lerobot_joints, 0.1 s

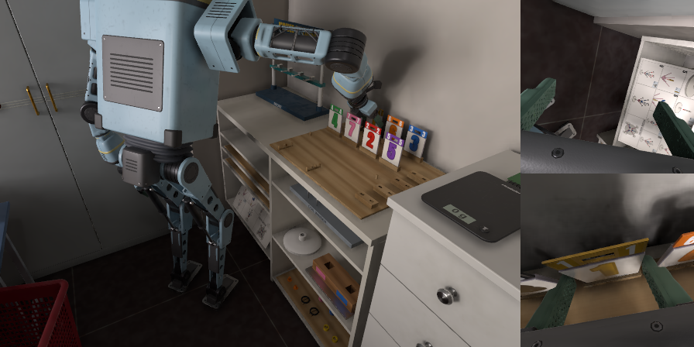R joints 46 91 -64 102 30 -38 86, 419 -631 861, 53 -37 -76, -56 -83 0, 74. L joints 1 26 -48 46 -137 -22 -115, 132 298 441, 55 -22 -80, 66 -48 58, 110. Torso joints 474. Base. Camera -882 -819 1435, 74 39 -55, 45 -89 -3
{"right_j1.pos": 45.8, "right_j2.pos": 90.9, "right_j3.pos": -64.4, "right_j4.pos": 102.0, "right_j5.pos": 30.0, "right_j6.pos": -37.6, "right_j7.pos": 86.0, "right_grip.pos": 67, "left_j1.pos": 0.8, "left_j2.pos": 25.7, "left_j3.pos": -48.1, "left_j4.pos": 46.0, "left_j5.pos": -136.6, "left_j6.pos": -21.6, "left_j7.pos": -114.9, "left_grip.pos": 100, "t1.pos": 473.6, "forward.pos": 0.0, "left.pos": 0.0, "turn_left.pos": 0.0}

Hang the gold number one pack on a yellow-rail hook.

{"right_j1.pos": 46.2, "right_j2.pos": 92.1, "right_j3.pos": -63.6, "right_j4.pos": 103.0, "right_j5.pos": 31.9, "right_j6.pos": -38.1, "right_j7.pos": 84.5, "right_grip.pos": 58, "left_j1.pos": 0.8, "left_j2.pos": 25.7, "left_j3.pos": -48.1, "left_j4.pos": 46.0, "left_j5.pos": -136.6, "left_j6.pos": -21.6, "left_j7.pos": -115.0, "left_grip.pos": 100, "t1.pos": 473.6, "forward.pos": 0.0, "left.pos": -0.1, "turn_left.pos": 0.0}
